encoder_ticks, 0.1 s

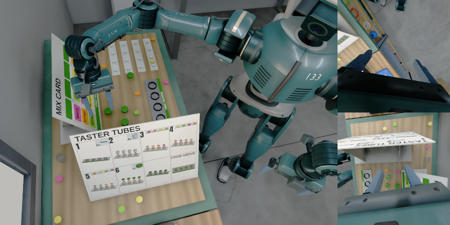R joints 101 72 -87 74 -74 91 -49, 499 -462 289, 21 30 -93, 81 -59 0, 56. L joints 115 39 -102 113 -71 86 -109, 396 129 265, 0 0 -100, 0 100 0, 110. Torso joints 430. Base. Camera 748 -131 945, -47 -19 -86, -50 86 9
3199,2865,1062,2893,1210,3079,1488,56,3355,2488,884,3332,1241,3026,814,110,430,0,0,2048

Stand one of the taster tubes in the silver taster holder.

3162,2875,1059,2881,1207,2993,1555,56,3355,2487,884,3332,1241,3026,814,110,430,0,0,2048
